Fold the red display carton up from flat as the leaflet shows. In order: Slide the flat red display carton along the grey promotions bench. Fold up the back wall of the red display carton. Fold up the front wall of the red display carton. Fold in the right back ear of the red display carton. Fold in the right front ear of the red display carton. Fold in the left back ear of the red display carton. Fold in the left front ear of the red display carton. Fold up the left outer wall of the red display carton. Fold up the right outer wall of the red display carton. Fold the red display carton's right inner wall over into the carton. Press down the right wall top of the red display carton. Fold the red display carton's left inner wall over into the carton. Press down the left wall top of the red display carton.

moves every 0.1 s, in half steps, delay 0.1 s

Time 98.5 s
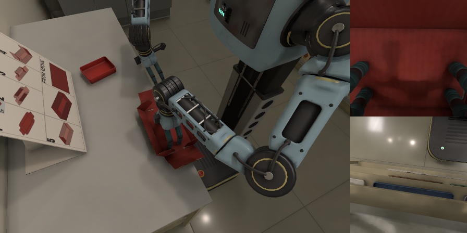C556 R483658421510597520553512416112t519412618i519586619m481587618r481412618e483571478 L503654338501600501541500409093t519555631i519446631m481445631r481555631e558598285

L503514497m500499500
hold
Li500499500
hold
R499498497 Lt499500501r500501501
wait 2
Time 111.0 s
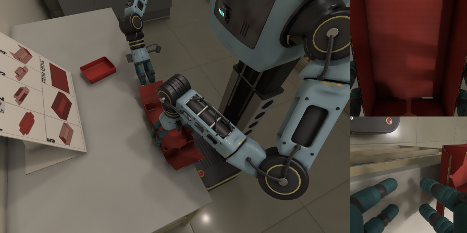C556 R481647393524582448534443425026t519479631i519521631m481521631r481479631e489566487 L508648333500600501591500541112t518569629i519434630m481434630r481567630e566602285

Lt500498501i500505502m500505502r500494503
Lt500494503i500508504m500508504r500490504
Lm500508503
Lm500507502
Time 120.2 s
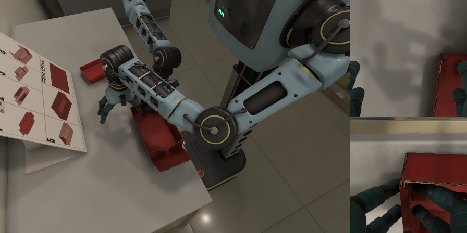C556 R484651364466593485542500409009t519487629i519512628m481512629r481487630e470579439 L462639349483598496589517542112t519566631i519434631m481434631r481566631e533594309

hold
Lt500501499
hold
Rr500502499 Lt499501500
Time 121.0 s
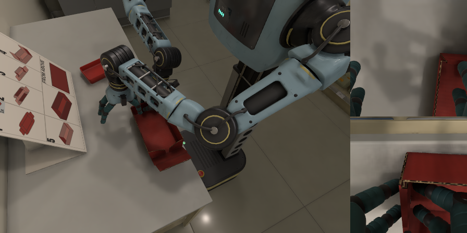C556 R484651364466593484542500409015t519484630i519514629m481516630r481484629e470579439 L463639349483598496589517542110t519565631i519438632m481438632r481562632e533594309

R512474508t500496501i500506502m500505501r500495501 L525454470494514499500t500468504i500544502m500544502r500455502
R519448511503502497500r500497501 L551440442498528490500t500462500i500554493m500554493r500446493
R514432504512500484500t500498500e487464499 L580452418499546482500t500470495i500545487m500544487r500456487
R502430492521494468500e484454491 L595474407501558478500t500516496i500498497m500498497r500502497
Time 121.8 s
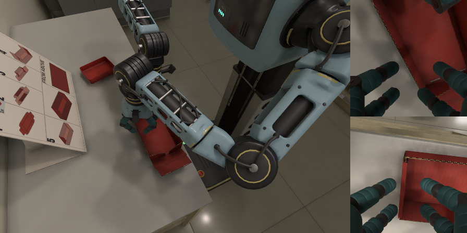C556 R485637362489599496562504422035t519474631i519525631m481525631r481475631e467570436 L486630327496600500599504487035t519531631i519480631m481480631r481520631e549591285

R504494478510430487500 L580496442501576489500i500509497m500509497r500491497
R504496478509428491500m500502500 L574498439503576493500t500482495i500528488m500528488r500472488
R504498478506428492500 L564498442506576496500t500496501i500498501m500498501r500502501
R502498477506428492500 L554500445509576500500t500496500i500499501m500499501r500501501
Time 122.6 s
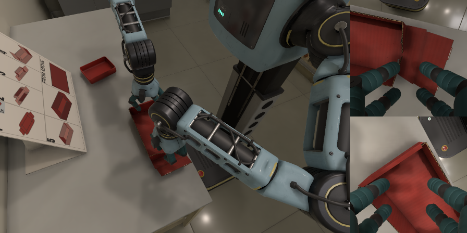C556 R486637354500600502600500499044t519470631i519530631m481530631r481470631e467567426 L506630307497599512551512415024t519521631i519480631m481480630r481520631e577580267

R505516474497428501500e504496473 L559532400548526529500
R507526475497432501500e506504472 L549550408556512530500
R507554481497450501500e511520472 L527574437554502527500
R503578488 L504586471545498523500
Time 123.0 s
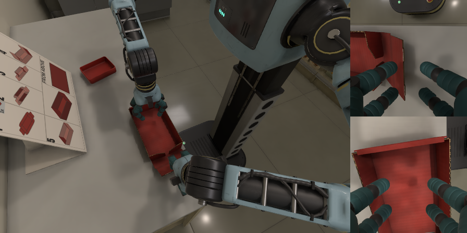C556 R488641349500600501592500538044t519470631i519530631m481530631r481470631e468568421 L515638292484589543536546419026t519521631i519479631m481479631r481521631e598569264

R502580496 L489566510532498517500
R501562503 L478534538524498511500
R502542505 L478508554520498509500
R504528506499500502500 L479496556522498510500e487522505
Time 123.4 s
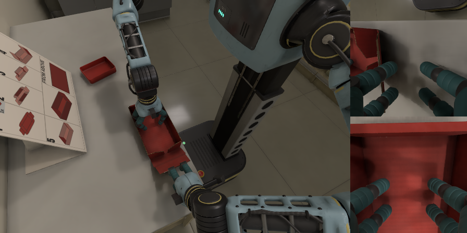C556 R488653348500600500591500542044t519470631i519530631m481530631r481470631e470573419 L511647296476578557533562429026t519521631i519479631m481479631r481521631e597575266

R503516503 L480496553527500513500
L477500549529500513500
L478498547522500510500
Rt500501501i500501501r500501501 L477492545513500506500
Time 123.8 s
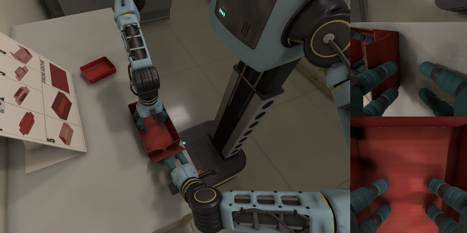C556 R488654348499600500591500542044t519470631i519529630m481529630r481470631e470573419 L508646305471566569528575440026t519521631i519479631m481479631r481521631e595579267

Rm500501501 L479484541505500503500
Ri500501501 L482482540
L485486537
Ri500501501m500501501 L488492532
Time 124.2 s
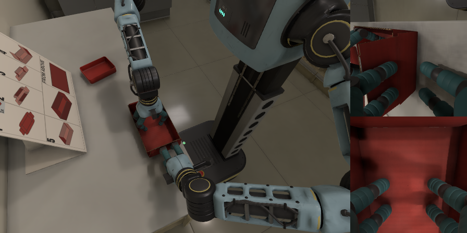C556 R488653348499600500591501542044t519470631i519530631m481530631r481470631e470573419 L504644312470565570527576441026t519521631i519479631m481480631r481521631e593581268

L490500526498500499500
L492506523491500496500m500499500
L493508519476500489500
Rm500501501 L494506517462500482500
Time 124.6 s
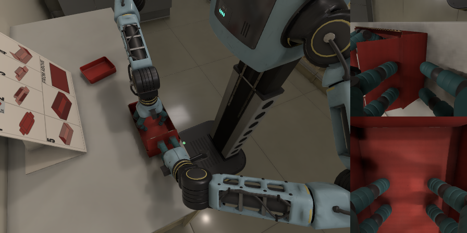C556 R488653348499600500591501542043t519470631i519530631m481530631r481470631e470573419 L503644315472569567529573438025t519521631i519479631m481480631r481521631e591582268

Ri500501501 L492506516451500477500
L493508515445500475500i500500501m500498501
L492510512446500478500
L495512511453500483500m500499501
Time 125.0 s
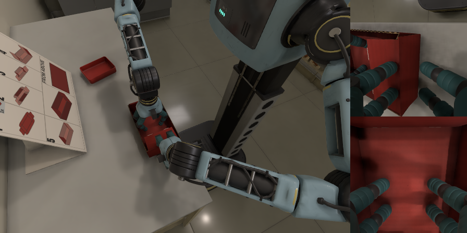C556 R488653348499600500591501542043t519470631i519530631m481530631r481470631e470573418 L502645317482588544537547420026t519521631i519478631m481478631r481521631e583583268

Rm500502501 L500518509452498493500i500501500
Ri500502501 L505528509449496505500
L509540509442494515500
Rt500500499 L513550510440492521500t500496500i500501503m500505500r500496500
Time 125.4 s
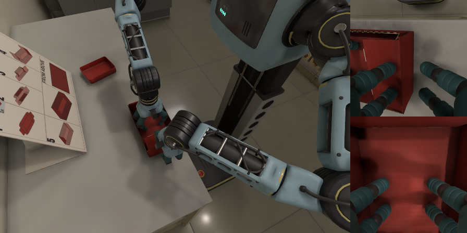C556 R488653349499600500591501542043t519469632i519529631m481529631r481469631e471573418 L502644318480596519538525411027t519521631i519478627m481478631r481521631e578584269

R496502498i500503501 L496502498503500499500t500502500i500500505m500499500r500502500
Rm500504502 L496504494515504491500i500498508m500499500r500502500
Ri500504501m500504501 Li500497509
hold
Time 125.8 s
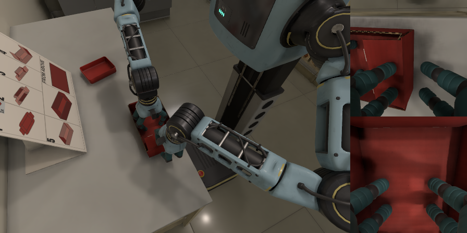C556 R488653348500600500591500542046t519470631i519531632m481531632r481471631e470574419 L502643318480596520538527411028t519522631i519478630m481478631r481522631e579584268

Ri500501500 Li500499504
L499508502496500498500i500501501m500501499
R501506503m500501500 L496506498506500492500t500496499i500507498m500507498r500494499
R500510504i500500499 L495504496518500484500t500493498i500512495m500512496r500489497
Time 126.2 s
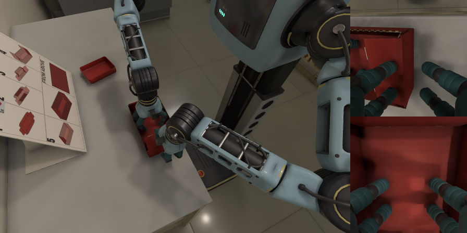C556 R488653348500600500591500542046t519470631i519531632m481531632r481470632e470573418 L502643318481596521538527411028t519522631i519478632m481479631r481521631e578583268

R500514504 L497500492528502491500t500491497i500516494m500514495r500486495
R500518504r500499500 L501496489536502503500t500502501i500498500m500496501r500503501
Ri500499500m500499500 L506498487540500514500i500491502m500491503
R501518503r500500499 L507502485539500516500i500487504
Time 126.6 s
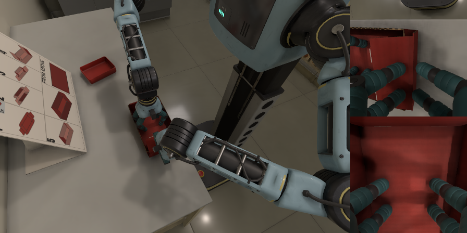C556 R488654348500600500591500542046t519469631i519532631m481531631r481470631e470574419 L502642317483590540537544418019t519519630i519484629m481484630r481517630e582582267

Rt500504500i500494499m500494499r500506499 L504502486527498513500i500490503
Rt500508499i500488498m500488498r500512498 Li500493502
R498518504499502502500t500512498i500482496m500481496r500518496
L497500501502500501500i500498500
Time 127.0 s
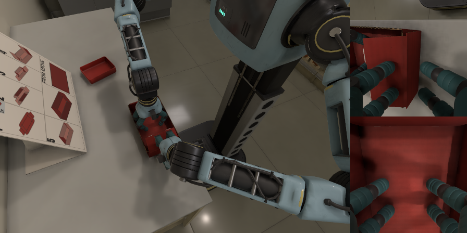C556 R488654348500600500591500542034t519472630i519522629m481529630r481480629e471574418 L502642315478583550535555424030t519521631i519475632m481479631r481520631e587580267

Rt500507499i500495499m500488498r500503499
Rt500501501i500503502m500499501r500495502 Li500501499
Rt500498502i500508503m500507503r500490503 Li500502499
Rt500497502i500509503m500509503r500491503 L498502508503500503500i500502499
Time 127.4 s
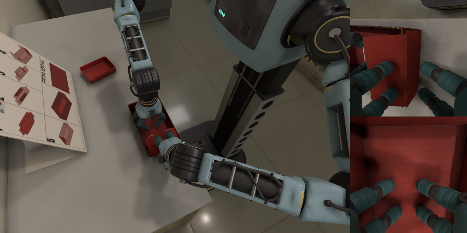C556 R487654348498600499591503542024t519476629i519516628m481517628r481482629e471574418 L502642315477583551535556425029t519521631i519475631m481479631r481520631e587581267

R504514506i500510503m500509503r500492502 L494506513505500503500i500503500
Rt500496501m500510502r500493501 L494510517507500503500
Rt500496501i500509502r500493501 L493512519i500503500
Rt500496501i500509502m500509502 L493512519496500498500
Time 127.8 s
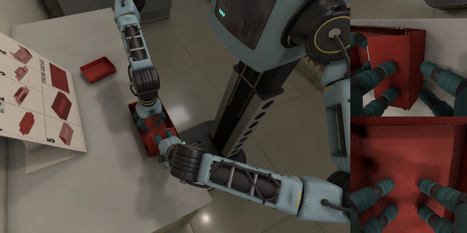C556 R487654348498600499591502542027t519476630i519519629m481520629r481478629e471574418 L501644318476581554534559427027t519521631i519478631m481479631r481520631e586582268

Ri500510502r500494501 L493510519485500493500
Rt500496501m500508502 L492508516475500488500
L492510516467500485500i500501500
Rt500496501 L494512513465500486500
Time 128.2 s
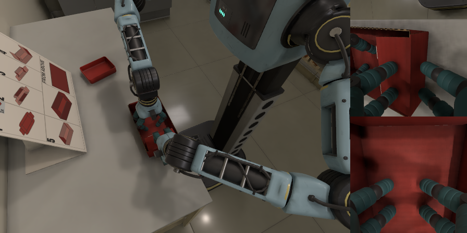C556 R487654348498600500591502542030t519475630i519521629m481521629r481476630e471574418 L500645320481588544536548420025t519521631i519480631m481479631r481521631e581584269

L495514511466500487500
L497512507476500491500
Rm500507502 Li500499500
hold
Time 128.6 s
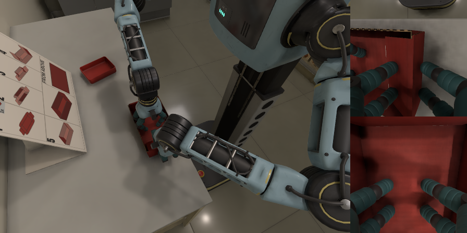C556 R487654348499600500591502542031t519475630i519522629m481522629r481474630e471574418 L499647321487594530539533414025t519521631i519480631m481479631r481521631e575586270

hold
L501500503492498503500
L502500505481498507500
L503502508474498508500i500500501
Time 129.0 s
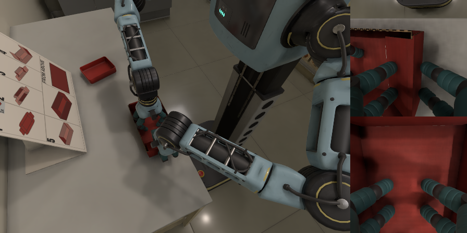C556 R487654348499600500591501542031t519475630i519522629m481522629r481475630e471574418 L500647321485596525539529413026t519521631i519479631m481479631r481521631e575587271

L504504511473500510500
L506506511473498512500i500500501
L507508510473498512500
L507510508473496512500
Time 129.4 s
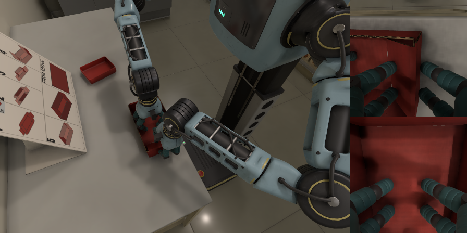C556 R487654348499600500591501542031t519475630i519522629m481522629r481475630e471574418 L500648322479597509538517409027t519521631i519478632m481479631r481521631e573588272

L508512506473496512500t500495500i500501500m500505500r500495500
L508510506474496512500
L507508503474496512500t500495500m500505500r500495500
L509506504476494513500t500501500m500505500r500501500
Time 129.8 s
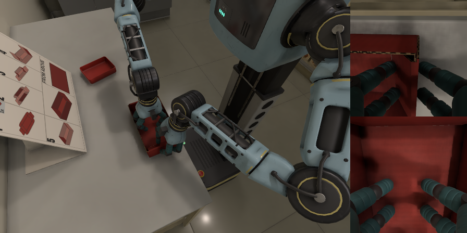C556 R487654348499600500591501542031t519475630i519522629m481522629r481475630e471574418 L502649322472596494540506408023t519517631i519478632m481483631r481517631e572591274

L509504504477494511500m500505500
L509504500485496509500m500505500
L508504493t500493498i500511497m500509497r500489497
L504504491497500501500t500480492i500530486m500526485r500471486
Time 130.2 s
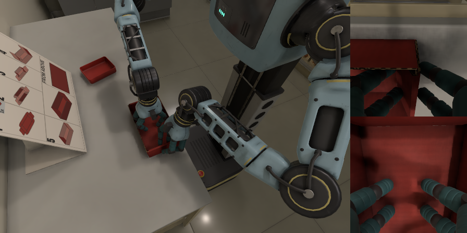C556 R487654348499600499591501542031t519475630i519522629m481522629r481475630e471574418 L503650322467593483542499409021t519517631i519480631m481486632r481517631e572593275

Lt500471484i500542473m500539471r500459472
L502500496t500475485i500539471m500540468r500461470
Lt500479487i500531477m500536471r500465473
Li500531476
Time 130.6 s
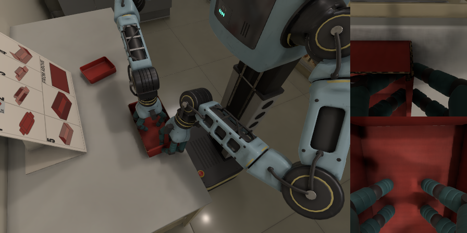C556 R487654348499600499591501542031t519475630i519522629m481522629r481475630e471574418 L503651321467593483542499409000t519508627i519492627m481492629r481508628e573593275

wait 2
R502494505t500495501i500508502m500508502r500496501 Lt500484491i500526483m500530479r500471480
R500470504t500491501i500512502m500512502r500492501 Lt500489495i500519489m500523486r500478487
R493430501498500504500t500488501i500515502m500515502r500488501 Lt500493497i500513493m500518490r500483491
R480398495496500509500t500495501i500507501m500507501r500494501 L501498503t500495498i500510495m500514493r500487494
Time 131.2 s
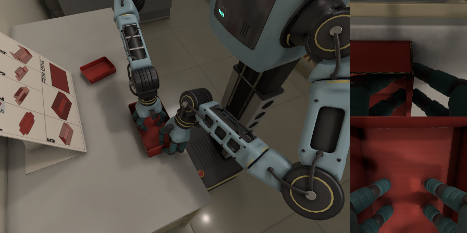C556 R487651348499600500591501542046t518468631i519530631m481530631r481470631e470572420 L503650321467593483542498409000t519509628i519492627m481492629r481508628e573593275

R453398478491500520500t500487500i500515500m500515500r500485500 Lt500497499i500507497m500511495r500489495
R428420456487500529500t500477500i500524500m500524500r500476500 Lt500498500i500505498m500509496r500491496
R425452428489500528500t500473500i500529500m500529500r500471500e507464452 Li500504498m500508496r500492496
R443478403493500521500m500521499e522482424 Lt500499500i500503499m500507497r500493497
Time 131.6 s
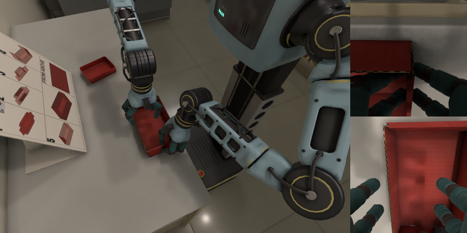C556 R478635343487599494590515541086t518448632i519550632m481550632r481450632e468564418 L503650321467593483542498409002t519510629i519491628m481491629r481509629e573593275

R480496385t500491499i500511499 Lr500494497
R511506380 Li500502498m500506497
R528510396497500503500 Li500502499r500495498
R529510423t500499500 Lt500499500m500505498
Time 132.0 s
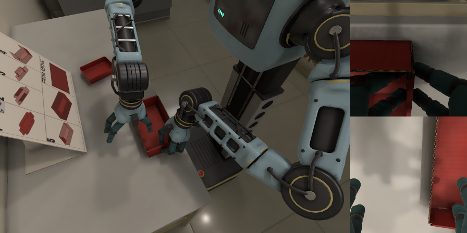C556 R474635323481598493589520541112t518435631i519566631m481565631r481434631e476565400 L503650321467593483542498409003t519510629i519490628m481491629r481510629e573592275

R518506456
hold
R503500497 Lt500500499
Lm500505498r500495498
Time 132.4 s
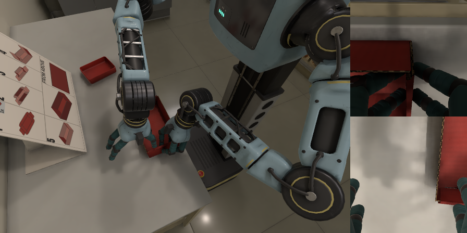C556 R477636315480598492589521541112t518434631i519566631m481566631r481434631e480566395 L503650321467593483542498409004t519510629i519490628m481491629r481510629e573592275

hold
Lt500499500
Li500502499m500504498
hold
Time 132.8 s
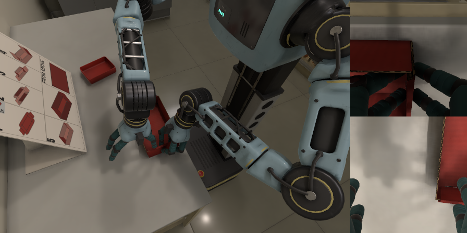C556 R477636315480598491589522541112t518434631i519566631m481566631r481434631e480566395 L503650321467593483542499409004t519511629i519490628m481491629r481510629e573592275

L500498504
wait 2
L501500503
Lr500496498
Lm500504499
R502504505
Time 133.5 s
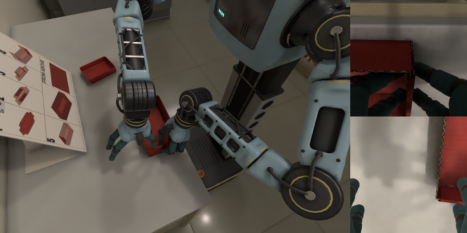C556 R477636315480598491589522541112t518434631i519566631m481566631r481434631e480566395 L503650321467593483542498409004t519511629i519490628m481491629r481510629e573593275

R503512508
R504518511
R503520508
R502520505
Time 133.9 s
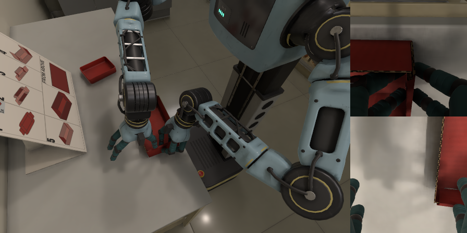C556 R477639316480598491589522541112t518434631i519566631m481566631r481434631e480567396 L503650321467593483542498409004t519511629i519490628m481490630r481510629e573593275

R502520505
R502522505
R500526504
R500526504 Li500501499m500502499r500498499
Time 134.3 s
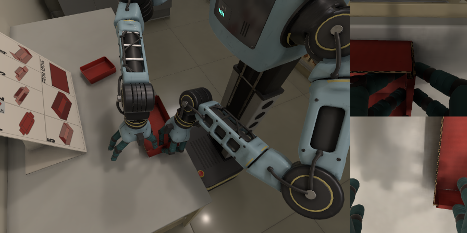C556 R477639316483598491589519540112t518434631i519566631m481565631r481434631e480568396 L503650321467593483542498409004t519511629i519490628m481490630r481510629e573592275

Lt500499500i500499500m500500499r500501500
R503524503m500501501 Lt500502500i500498500m500498500r500502500
Lt500503500i500497500m500497500r500502500
Li500499500m500498500
